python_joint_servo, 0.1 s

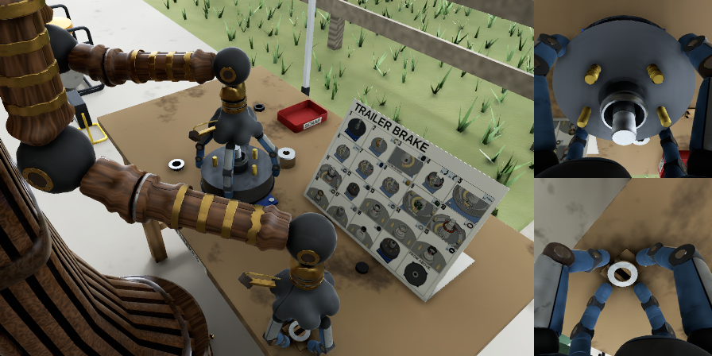R joints 47 -11 0 93 0 -82 -47, 323 -506 22, -1 0 -100, 100 -1 -1, 58, tips 0 -39 179, 39 0 179, 0 38 179, -38 0 179. L joints -23 5 -22 90 2 -94 -1, 444 -98 119, 0 0 -100, -70 72 0, 182, tips 0 103 180, 100 1 180, 0 -99 179, -101 1 179. Torso joints 673. Base. Camera 22 -794 797, 45 60 -66, 80 -59 0
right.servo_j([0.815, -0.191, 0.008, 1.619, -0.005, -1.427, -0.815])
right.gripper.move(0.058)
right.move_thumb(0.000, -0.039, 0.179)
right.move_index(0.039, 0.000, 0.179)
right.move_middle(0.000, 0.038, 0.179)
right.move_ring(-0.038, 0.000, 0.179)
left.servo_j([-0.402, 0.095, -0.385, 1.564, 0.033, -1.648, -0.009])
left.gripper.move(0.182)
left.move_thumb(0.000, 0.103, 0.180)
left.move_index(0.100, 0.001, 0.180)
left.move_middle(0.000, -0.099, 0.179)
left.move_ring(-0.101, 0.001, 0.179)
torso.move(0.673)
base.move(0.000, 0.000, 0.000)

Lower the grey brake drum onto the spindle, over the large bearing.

right.servo_j([0.815, -0.192, 0.008, 1.621, -0.005, -1.428, -0.816])
right.move_index(0.038, 0.000, 0.179)
right.move_middle(0.000, 0.038, 0.178)
right.move_ring(-0.039, 0.000, 0.179)
left.servo_j([-0.401, 0.094, -0.385, 1.586, 0.033, -1.670, -0.010])
left.gripper.move(0.167)
left.move_thumb(0.000, 0.073, 0.183)
left.move_index(0.057, 0.000, 0.182)
left.move_middle(0.000, -0.055, 0.181)
left.move_ring(-0.056, 0.000, 0.182)
base.move(0.000, 0.000, -0.001)
